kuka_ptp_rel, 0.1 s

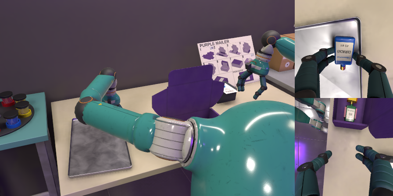R joints 89 77 -34 109 109 -102 38, 460 -223 194, -4 25 -97, 94 34 5, 60, tips 0 -39 145, 12 37 146, -12 38 147. L joints 89 67 -55 69 -96 91 -79, 611 373 26, 0 0 -100, -18 -98 0, 41, tips 0 29 145, 12 -29 146, -12 -29 147. Torso joints 380. Base. Camera -439 398 713, 86 -16 -48, -19 -98 -1

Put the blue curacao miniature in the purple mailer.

R: PTP_REL {A1 0.05, A2 -0.09, A3 -0.06, A4 -0.09, A5 -0.05, A6 -0.03, A7 -0.01}
R: GRIP(60.1)
L: PTP_REL {A1 1.25, A2 1.53, A3 0.81, A4 2.75, A5 1.12, A6 2.38, A7 4.95}
L: GRIP(25.7)
